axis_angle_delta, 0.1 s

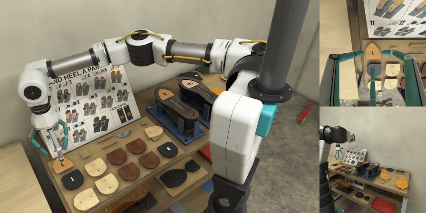R 604 164 90, 0 0 -100, -78 -63 0, 67, tips 0 -40 200, 35 20 199, -35 20 199. Base. Camera -67 510 823, 42 -66 -62, -84 -54 0

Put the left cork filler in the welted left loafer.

position: 0.0 0.0 -1.0; rotation: 0.37 -0.88 -0.30 0.1; gripper: 6.1; thumb: 0.0 0.5 0.0; index: -0.4 -0.2 0.0; middle: 0.4 -0.3 0.0
base: 0.0 0.0 0.0
